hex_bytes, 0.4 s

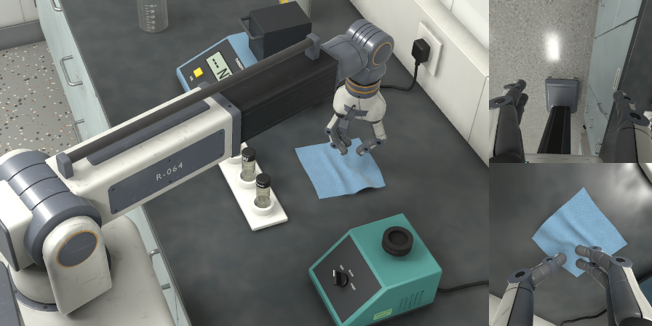R 213 1077 1091, 0 100 1, -91 0 41, 12, tips 0 -14 143, 12 15 144, -12 15 144. L -526 873 1190, 0 100 0, 93 0 36, 126, tips 0 75 145, 12 -74 147, -12 -74 147. Camera 1134, 1 72 70, 100 -1 0

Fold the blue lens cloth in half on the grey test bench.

81382C806809804B81E2E8007D781E80081B814800817816800800800800800800000800800800800800800800800800
